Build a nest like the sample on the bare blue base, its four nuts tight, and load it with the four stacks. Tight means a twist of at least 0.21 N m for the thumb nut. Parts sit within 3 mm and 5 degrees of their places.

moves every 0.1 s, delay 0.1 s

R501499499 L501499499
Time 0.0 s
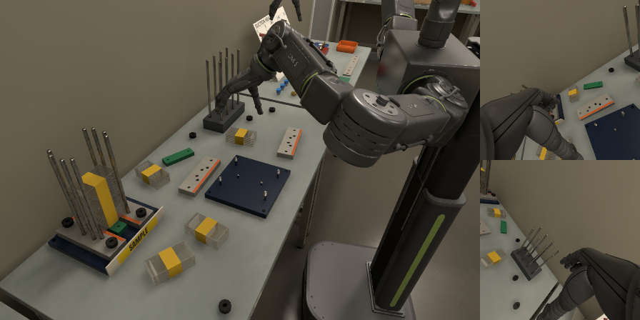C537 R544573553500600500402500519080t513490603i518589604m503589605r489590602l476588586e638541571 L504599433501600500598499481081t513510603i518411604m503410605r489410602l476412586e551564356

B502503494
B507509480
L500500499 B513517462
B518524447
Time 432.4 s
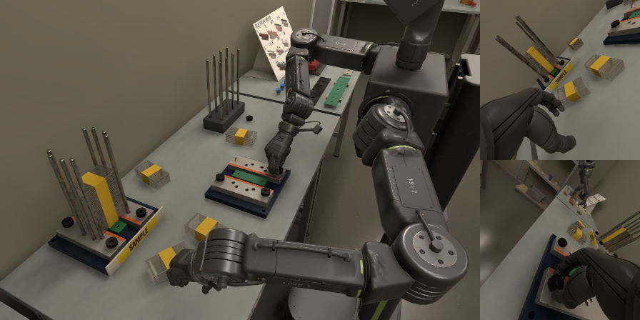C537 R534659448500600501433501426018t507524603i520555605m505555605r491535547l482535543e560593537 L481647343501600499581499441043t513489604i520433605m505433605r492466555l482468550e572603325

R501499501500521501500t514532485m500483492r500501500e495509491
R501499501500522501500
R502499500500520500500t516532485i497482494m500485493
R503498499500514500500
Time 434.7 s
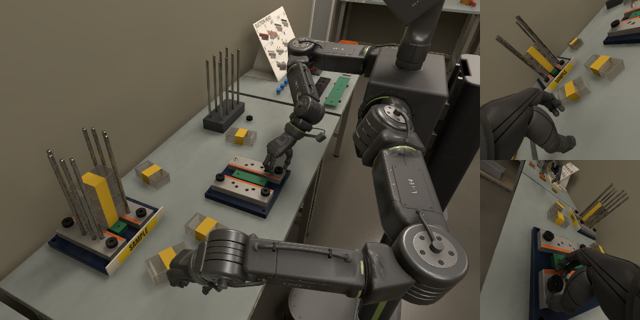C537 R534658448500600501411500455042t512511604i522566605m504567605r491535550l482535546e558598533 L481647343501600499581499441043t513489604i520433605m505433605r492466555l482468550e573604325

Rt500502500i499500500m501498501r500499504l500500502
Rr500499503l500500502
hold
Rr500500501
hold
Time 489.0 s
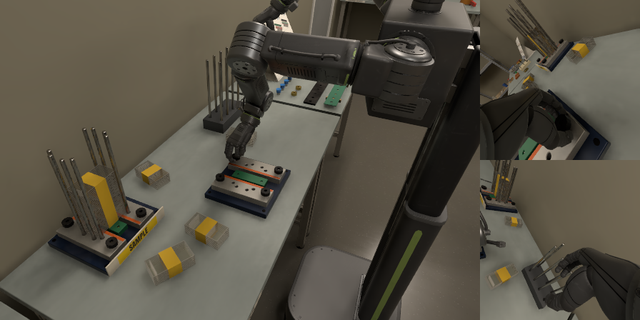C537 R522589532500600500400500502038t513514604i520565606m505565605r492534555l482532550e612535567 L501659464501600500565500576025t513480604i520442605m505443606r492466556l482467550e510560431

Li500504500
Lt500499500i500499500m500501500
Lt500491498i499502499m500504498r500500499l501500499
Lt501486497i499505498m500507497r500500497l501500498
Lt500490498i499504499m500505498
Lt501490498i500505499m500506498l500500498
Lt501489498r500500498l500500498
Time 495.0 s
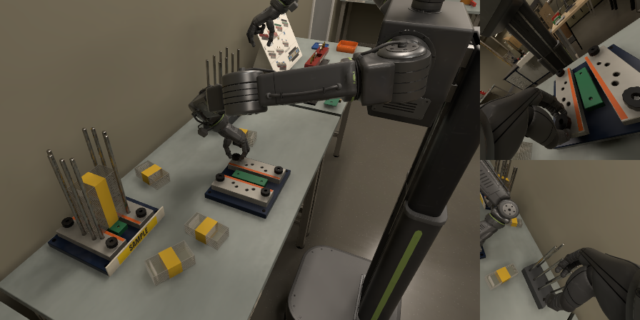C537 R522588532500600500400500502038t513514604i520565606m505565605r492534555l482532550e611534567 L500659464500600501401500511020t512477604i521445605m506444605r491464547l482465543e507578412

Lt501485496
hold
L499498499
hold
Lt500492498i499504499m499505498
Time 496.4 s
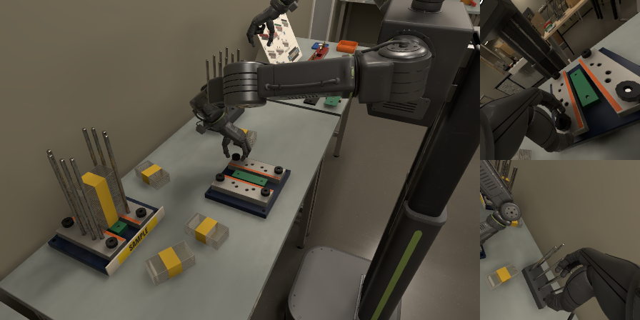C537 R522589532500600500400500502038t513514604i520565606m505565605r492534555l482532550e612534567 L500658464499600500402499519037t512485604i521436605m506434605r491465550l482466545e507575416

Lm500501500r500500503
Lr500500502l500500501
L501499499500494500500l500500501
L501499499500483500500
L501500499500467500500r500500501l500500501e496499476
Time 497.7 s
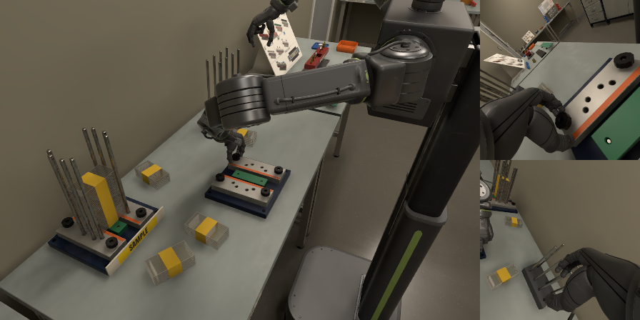C537 R522588532500600500400500502038t513514604i520565606m505565605r492534555l482532550e612534567 L500659463498600498457497410039t512486604i520435605m506435605r491467555l482467550e506570388

L502498500502469499500
hold
L501498499501494500500
hold
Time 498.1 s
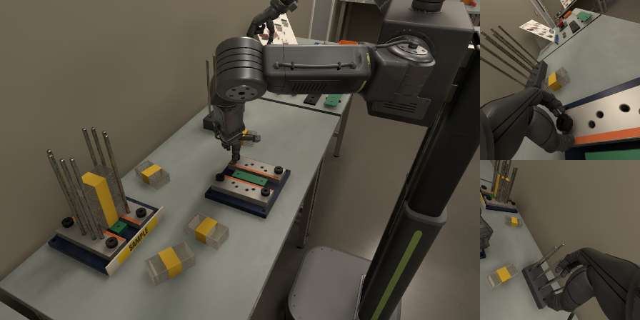C537 R522589533500600500400500502038t513514604i520565606m505565605r492534555l482532550e611534567 L500659464500600499499499400039t512486604i520435605m506435605r491467555l482467550e505557394

hold
hold
hold
hold
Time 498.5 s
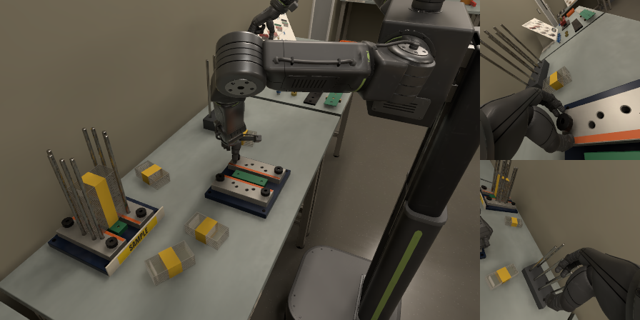C537 R522588532500600500400500502038t513514604i520565606m505565605r492534555l482532550e611534567 L500659463500600500500500400039t512486604i520435605m506435605r491467555l482467550e505556396

hold
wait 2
L502499500500507500500
L502499500500514500500
L501500498500519500500
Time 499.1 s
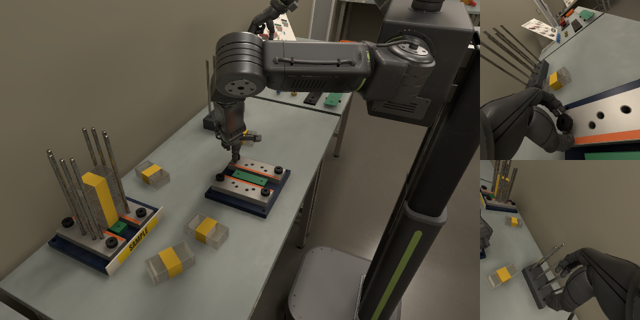C537 R522588532500600500400500502038t513514604i520565606m505565605r492534555l482532550e612534567 L500658464500600500498500400039t512486604i520435605m506435605r491467555l482467550e505557395

L500500497500522500500
L501500497501523500500
L503499499501522500500
L503499500501515500500
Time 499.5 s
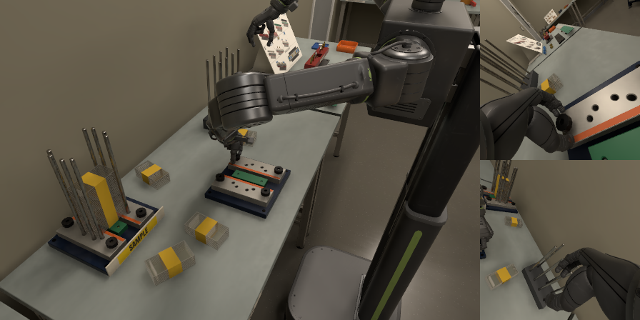C537 R522588532500600500400500502038t513514604i520565606m505565605r492534555l482532550e612534567 L500659463499600499473499404039t512486604i520435605m506435605r491467555l482467550e506570385

hold
hold
hold
hold
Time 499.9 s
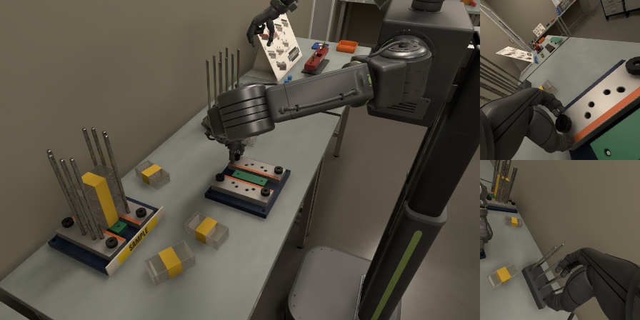C537 R522588532500600500400500502038t513514604i520565606m505565605r492534555l482532550e611534567 L501659463500600500461500408039t512486604i520435605m506435605r491467555l482467550e507573384

hold
hold
L501500500
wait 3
L502499500e504514495
Le508525490
Le511532486
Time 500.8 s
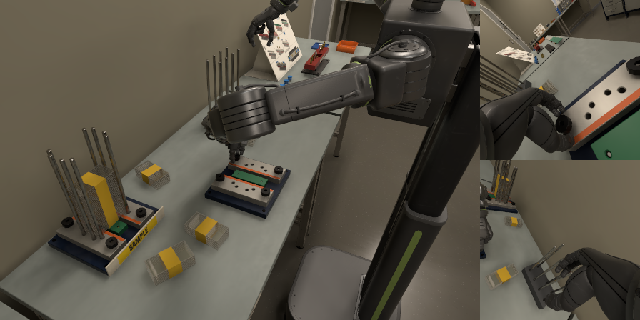C537 R522588532500600500400500502038t513514604i520565606m505565605r492534555l482532550e611534567 L501659464500600500461500408039t512486604i520435605m506435605r491467555l482467550e507574384

Le513534488
Le514535490
Le516535492
Le517536495
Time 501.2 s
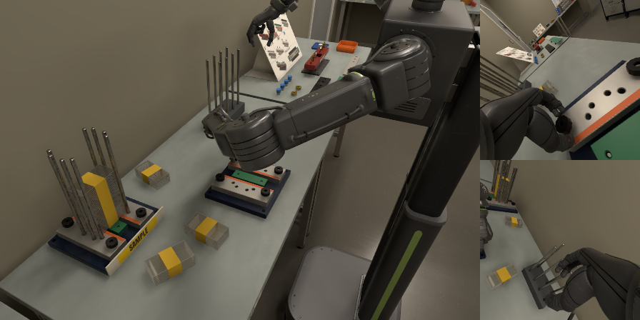C537 R522588532500600500400500502038t513514604i520565606m505565605r492534555l482532550e611534567 L501659464500600500461500408039t512486604i520435605m506435605r491467555l482467550e512585379

Le518536497
Le515529499
L500500499
hold
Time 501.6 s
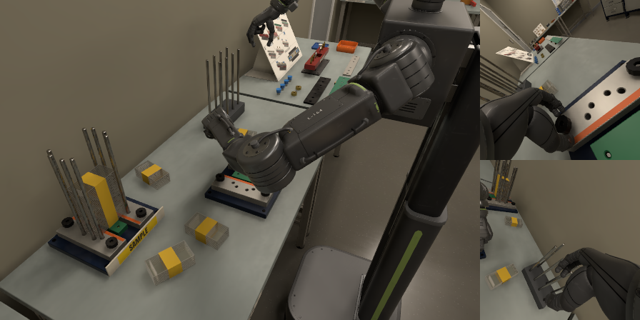C537 R522589532500600500400500502038t513514604i520565606m505565605r492534555l482532550e611534567 L501659464500600500461500408039t512486604i520435605m506435605r491467555l482467550e517597377

hold
hold
L501499499500491500500
L500499499500480500500
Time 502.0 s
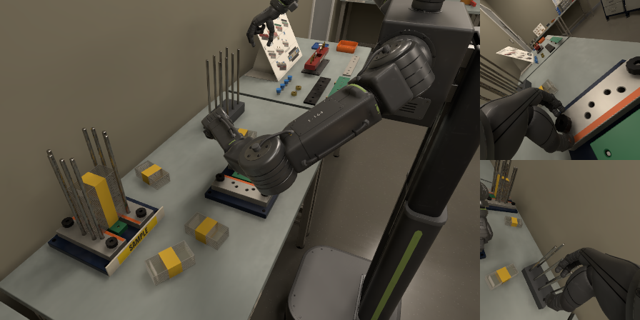C537 R522588532500600500400500502038t513514604i520565606m505565605r492534555l482532550e611534567 L501659464500600500462500408039t512486604i520435605m506435605r491467555l482467550e518599377

L500500498499464500500
L501500498500453500500
L502500499500447500500
L502499501501444501500
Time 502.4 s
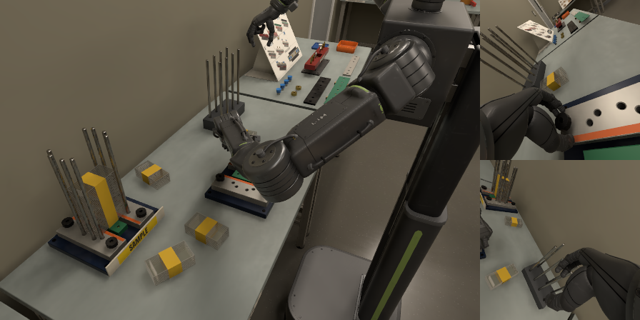C537 R522588532500600500400500502038t513514604i520565606m505565605r492534555l482532550e611534567 L501659463500600498503498400039t512486604i520435605m506435605r491467555l482467550e520599372

L501498501501443501500
L500498501501442502500
L500498501501442502500
L500499500500444502500
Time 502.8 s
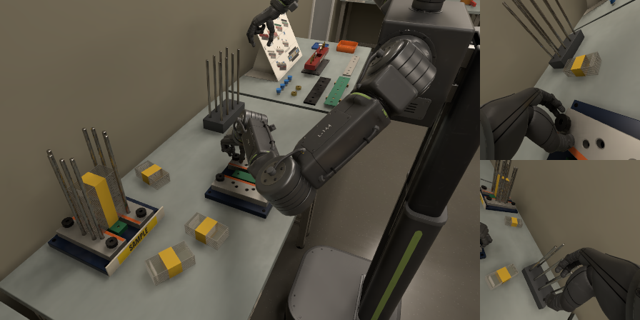C537 R522588532500600500400500502038t513514604i520565606m505565605r492534555l482532550e611534567 L501659463501600499565499424039t512486604i520435605m506435605r491467555l482467550e527607371

L501499500500455501500
L504498505501469501500e487497524
L504499504500479500500e453456521
L501500500499483500500e434426525
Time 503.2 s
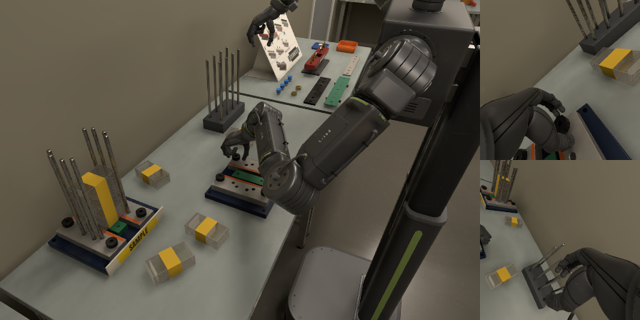C537 R522588532500600500400500502038t513514604i520565606m505565605r492534555l482532550e611534567 L502658465500600501593500464039t512486604i520435605m506435605r491467555l482467550e531616379

L498501494498482499500e440420532
L496500492498482499500e455428538
L498499494498479499500e467433547
L499499496498468499500e476428570
